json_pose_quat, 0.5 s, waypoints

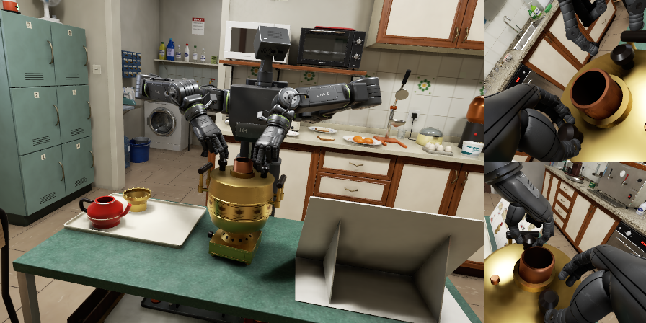R 559 -70 304, -22 30 -93, 80 59 0, 39, tips 12 13 105, 20 65 106, 5 65 105, -9 34 56, -18 33 50. L 567 58 280, 0 6 -100, -91 40 3, 18, tips 12 -24 104, 20 -53 104, 5 -57 105, -9 -36 47, -18 -35 42. Base. Camera 1371 96 532, -95 -12 -29, -15 99 8
{"right": {"position": [0.559, -0.070, 0.304], "rotation": [0.172, -0.442, -0.876, -0.087], "gripper": 0.039, "thumb": [0.012, 0.013, 0.105], "index": [0.020, 0.065, 0.106], "middle": [0.005, 0.065, 0.105], "ring": [-0.009, 0.034, 0.056], "little": [-0.018, 0.033, 0.050]}, "left": {"position": [0.567, 0.058, 0.280], "rotation": [0.017, -0.545, 0.838, 0.027], "gripper": 0.018, "thumb": [0.012, -0.024, 0.104], "index": [0.020, -0.053, 0.104], "middle": [0.005, -0.057, 0.105], "ring": [-0.009, -0.036, 0.047], "little": [-0.018, -0.035, 0.042]}, "base": [0.000, 0.000, 0.000]}

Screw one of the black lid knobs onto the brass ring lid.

{"right": {"position": [0.554, -0.061, 0.279], "rotation": [0.172, -0.438, -0.878, -0.085], "gripper": 0.017, "thumb": [0.012, 0.024, 0.105], "index": [0.020, 0.056, 0.105], "middle": [0.005, 0.056, 0.105], "little": [-0.018, 0.032, 0.049]}, "left": {"position": [0.567, 0.057, 0.280], "rotation": [0.015, -0.297, 0.955, 0.014], "gripper": 0.004, "thumb": [0.012, -0.032, 0.102], "index": [0.019, -0.051, 0.104], "middle": [0.005, -0.052, 0.103], "ring": [-0.008, -0.036, 0.047]}}
